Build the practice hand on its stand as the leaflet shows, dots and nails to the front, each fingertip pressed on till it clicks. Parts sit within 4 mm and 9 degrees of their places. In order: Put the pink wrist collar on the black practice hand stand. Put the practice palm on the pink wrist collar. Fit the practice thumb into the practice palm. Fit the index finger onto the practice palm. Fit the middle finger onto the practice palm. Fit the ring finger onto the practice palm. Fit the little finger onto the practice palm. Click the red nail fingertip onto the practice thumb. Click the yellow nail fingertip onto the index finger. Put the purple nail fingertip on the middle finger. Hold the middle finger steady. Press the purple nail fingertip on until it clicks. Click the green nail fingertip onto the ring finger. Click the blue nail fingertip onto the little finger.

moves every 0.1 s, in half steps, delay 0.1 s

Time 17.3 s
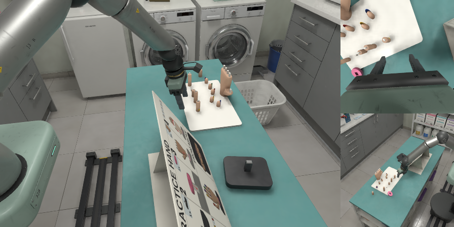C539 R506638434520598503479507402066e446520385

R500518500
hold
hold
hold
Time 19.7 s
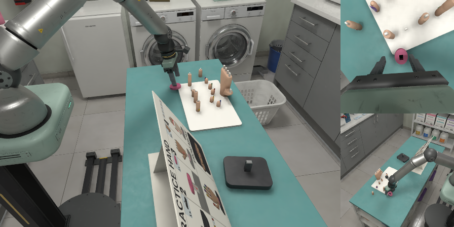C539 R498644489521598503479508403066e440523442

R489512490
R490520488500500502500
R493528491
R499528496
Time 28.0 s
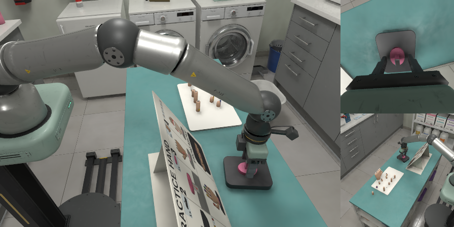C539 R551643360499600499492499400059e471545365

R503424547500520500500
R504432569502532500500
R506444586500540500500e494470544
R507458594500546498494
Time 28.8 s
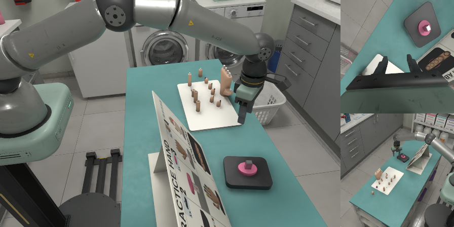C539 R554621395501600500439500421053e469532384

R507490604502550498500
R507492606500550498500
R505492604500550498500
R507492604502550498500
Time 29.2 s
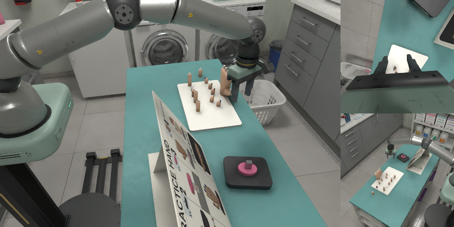C539 R556619418502600500413502450053e469536398

R507492594502546498500
R505494577502538498500
R503496551502526500500
R503498525502512500500
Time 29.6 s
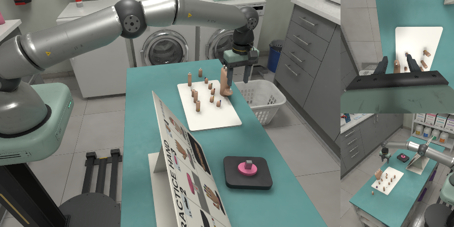C539 R557617438503600501402503480053e469546410

R503500508500504500500
R500500502
hold
hold
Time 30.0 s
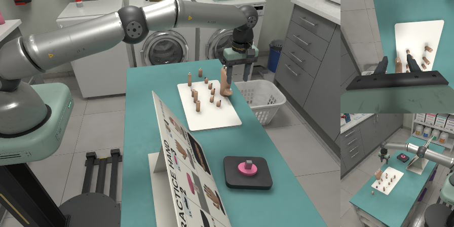C539 R557617440503600501401503484053e470551412

R500500500
hold
B500504500
B500516500
B500531500
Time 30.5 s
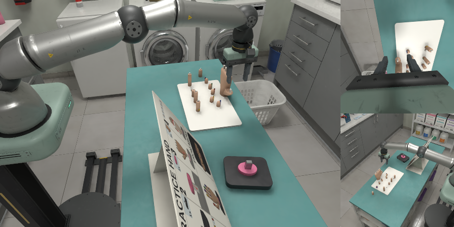C539 R557617441503600501401503484053e470551412

B500544500
B500550500
B500548499
B499539499
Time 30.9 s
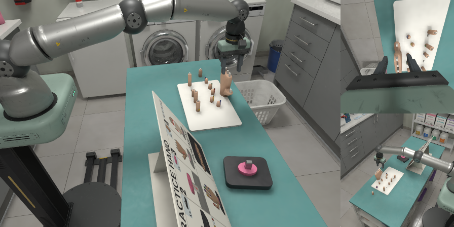C539 R554617460503600501401503483053e467551430

B499524500
hold
hold
hold
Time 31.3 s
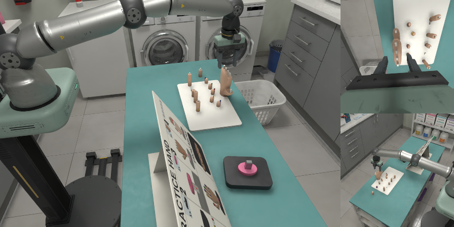C539 R553617469503600500401503484053e466551441

hold
hold
hold
R500508502
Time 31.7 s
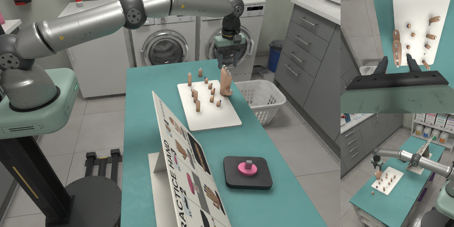C539 R553617468503600501401503484053e466551441

R501518504500500498500
R501534504
R501544504500500498500
R502546502
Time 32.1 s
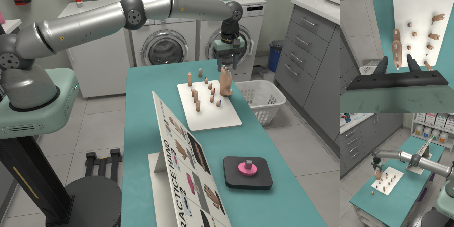C539 R553623469504600501401504484053e466552441

R500538502
R500528500
R500520500
R500512500
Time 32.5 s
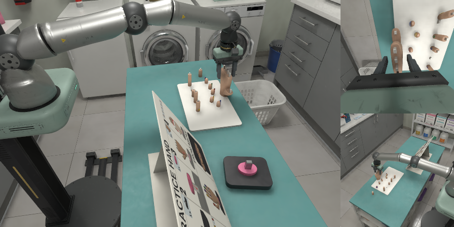C539 R553630470504600501401504484053e466556442

R500506500
hold
hold
R500500500500500500460
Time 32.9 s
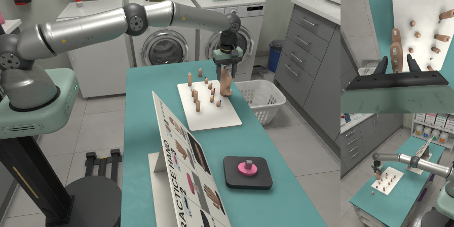C539 R553632470504600501401504484053e466557442

R500500500500500500460
R500500500500500500460
R500500500500500500469
R500498500
R500490498
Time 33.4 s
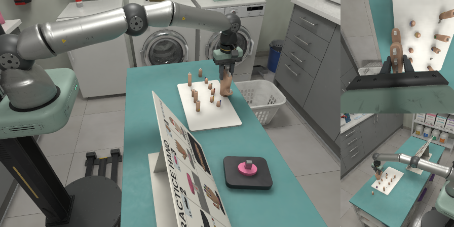C539 R553632470504600501401504484031e466557442

R501478496
R500460486500496500500
R500448472500488500500
R498446443500480500500
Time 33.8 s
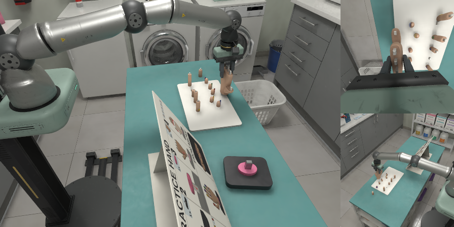C539 R553627468504600501402504482031e466553441

R498452417500472500500
R498462401500466500500
R498472397500464502500
R498480397500462502500
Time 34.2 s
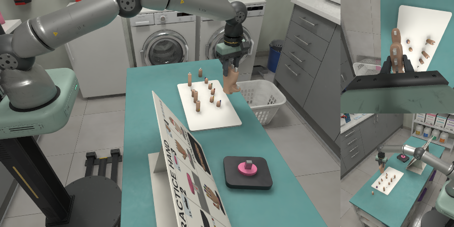C539 R553617451504600502407505462031e465538431

R499486395500462502500
R499488395500464500500
R499490395498464500500
R499492395498464500500
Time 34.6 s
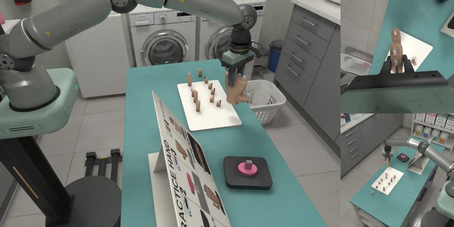C539 R553614428503600503422504437031e464532418

R499492395500464500500
R496494396500464500500
R498496397500462500500
R498498397500462500500
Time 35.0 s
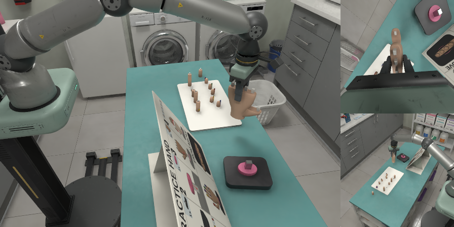C539 R552612404502600503443504418031e464530405

R499498395500464500500
R497498395500464500500
R498498397500464500500
R500500403500466500500
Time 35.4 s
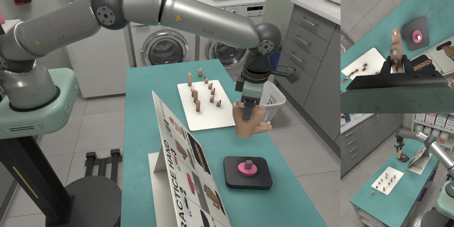C539 R552612381501600504469504405031e464535392

R500504413500470500500
R499510439500478500500
R499514465500488500500
R500512486498494500500
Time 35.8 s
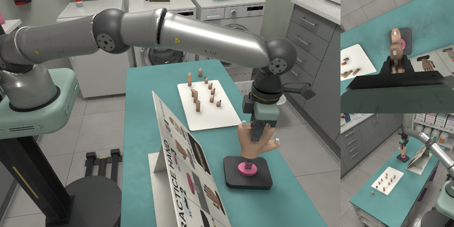C539 R551613362500600505491505401031e465546383

R501512496
hold
hold
hold
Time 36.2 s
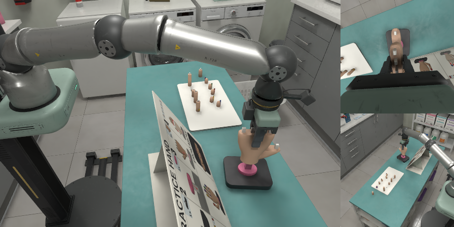C539 R551615360500600504494504400031e465548382

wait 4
R500504498502500498500
R499508496
R499508496
R500506500
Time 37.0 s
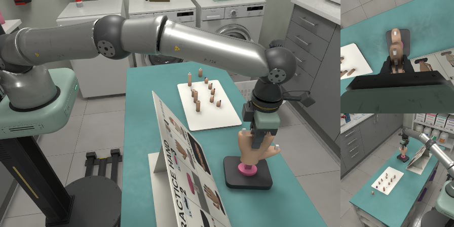C539 R551616360500600505493505400031e465548381

R500506502
R500506500
R500506500
R500508502
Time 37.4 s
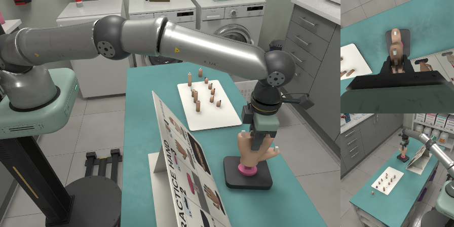C539 R551618360501600505493505400031e465548381

R500508502
R500508502
hold
hold
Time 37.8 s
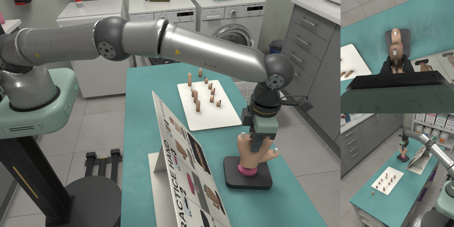C539 R551620360500600504493504400031e465549381

hold
R500508502
R500516502
R500522502
R498522502
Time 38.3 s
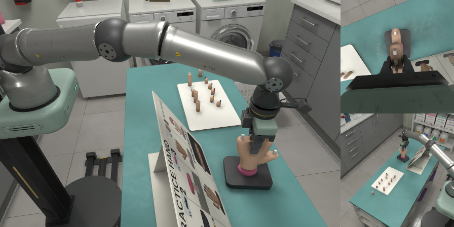C539 R551622360500600504493504400031e465550381

R498516502
R500508502502500500517
hold
hold
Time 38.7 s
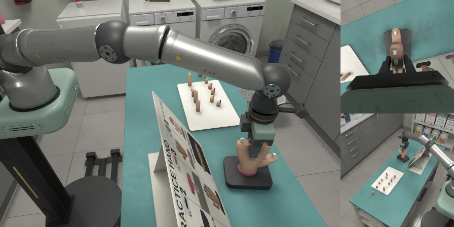C539 R551625360501600504494505400047e465551381

R498498498
R498496498
R500486500
R500470500
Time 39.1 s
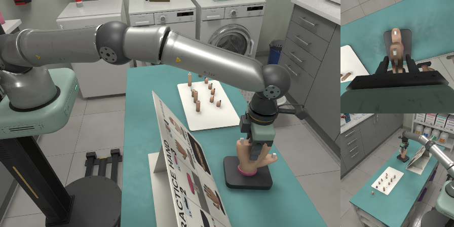C539 R551625360500600505493505400048e465551381

R500446500
R500432502
R498440512500498500500
R496458528500494500500
